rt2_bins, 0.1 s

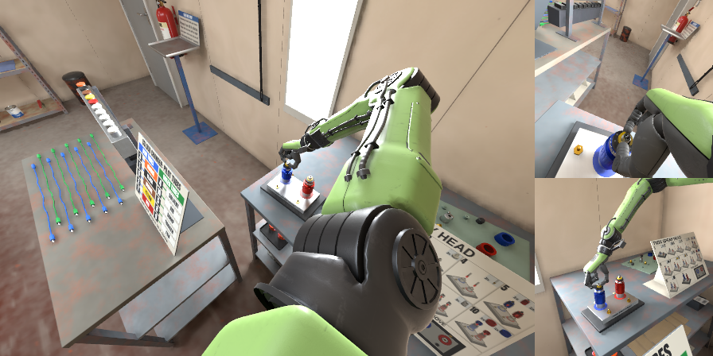R 392 -572 966, 0 18 -98, 97 -25 -5, 7, tips 17 31 107, 18 61 108, 6 45 65, -10 42 57. Base. Head -52 50. Camera 97 -61 1581, 39 -51 -77, -79 -61 0

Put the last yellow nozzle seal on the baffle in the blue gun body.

0 128 128 128 128 128 128 255 128 128 128 128 128 128 128 128 128 128 128 128 128 128 128 128 128
